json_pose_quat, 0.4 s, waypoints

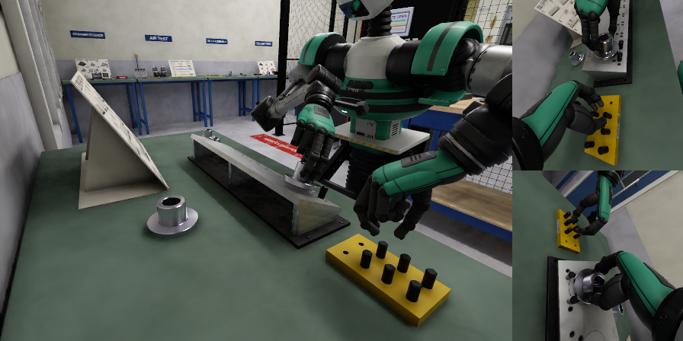R 481 175 100, 41 -1 -91, 53 82 23, 36, tips 16 20 124, 24 71 125, 6 71 126, -10 43 56, -22 42 51. L 484 360 71, 0 0 -100, -53 85 0, 20, tips 15 -30 125, 24 -64 125, 6 -64 125, -10 -41 66, -21 -39 59. Base. Camera 849 532 307, -52 -76 -38, -83 56 1
{"right": {"position": [0.481, 0.175, 0.100], "rotation": [0.201, 0.298, 0.932, 0.058], "gripper": 0.036, "thumb": [0.016, 0.020, 0.124], "index": [0.024, 0.071, 0.125], "middle": [0.006, 0.071, 0.126], "ring": [-0.010, 0.043, 0.056], "little": [-0.022, 0.042, 0.051]}, "left": {"position": [0.484, 0.360, 0.071], "rotation": [0.002, -0.277, 0.961, 0.000], "gripper": 0.020, "thumb": [0.015, -0.030, 0.125], "index": [0.024, -0.064, 0.125], "middle": [0.006, -0.064, 0.125], "ring": [-0.010, -0.041, 0.066], "little": [-0.021, -0.039, 0.059]}, "base": [0.000, 0.000, 0.000]}

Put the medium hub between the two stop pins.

{"right": {"position": [0.479, 0.176, 0.089], "rotation": [0.202, 0.297, 0.931, 0.059], "gripper": 0.021, "thumb": [0.017, 0.048, 0.116], "index": [0.022, 0.055, 0.121], "middle": [0.006, 0.058, 0.121], "ring": [-0.011, 0.043, 0.056]}, "left": {"position": [0.483, 0.359, 0.071], "rotation": [0.003, -0.277, 0.961, 0.000], "thumb": [0.015, -0.029, 0.125]}}
